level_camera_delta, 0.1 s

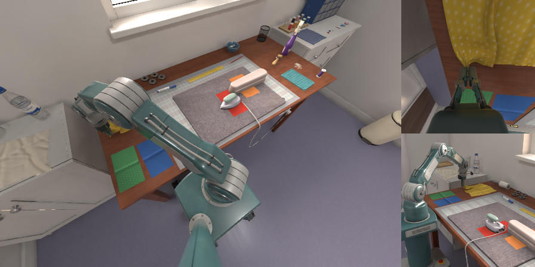R -481 622 346, -10 99 -6, 81 12 57, 2. Base. Camera 665, 0 87 48, 100 0 0

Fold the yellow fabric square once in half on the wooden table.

R534483522491501513503 B500500500
